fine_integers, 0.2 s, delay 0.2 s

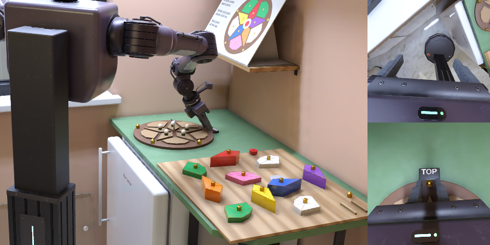R 652 -312 30, 35 -42 -84, -75 -66 1, 27. L 358 217 415, 0 0 -100, 0 -100 0, 110. Base. Camera -1447 -762 755, 92 24 -32, 27 -96 5
65179,-31167,2996,25486,-11586,7508,2737,35814,21707,41505,31411,-2,-33,11000,0,0,0

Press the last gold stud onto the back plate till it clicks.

65189,-31222,3573,25484,-11586,7502,2684,35815,21723,41501,31408,0,-17,11000,1,-2,-1
